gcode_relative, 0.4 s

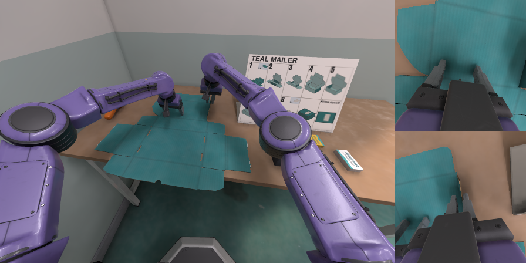R 721 -59 67, 38 -2 -92, -15 -99 -4, 16. L 686 124 19, 40 -7 -91, -17 -99 0, 69. Base. Head 1 45. Camera 128 1 425, 71 1 -70, 1 -100 0

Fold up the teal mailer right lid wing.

T1 G91 G1 X-2.2 Y1.0 Z-12.0 A-1.2 B0.5 C-0.1 S17.4
T2 G91 G1 X0.0 Y0.0 Z0.0 A0.0 B0.0 C0.0 S69.6
